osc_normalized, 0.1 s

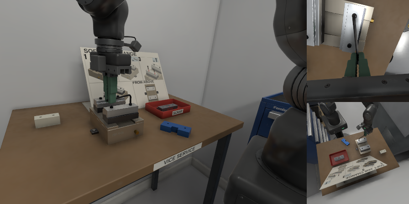R 485 194 136, -1 0 -100, -100 -10 1, 4. Camera 131 419 265, 62 -72 -31, -74 -67 7

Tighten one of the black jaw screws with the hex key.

[0.000, -0.001, 0.000, 0.000, 0.000, 0.000, 0.99]
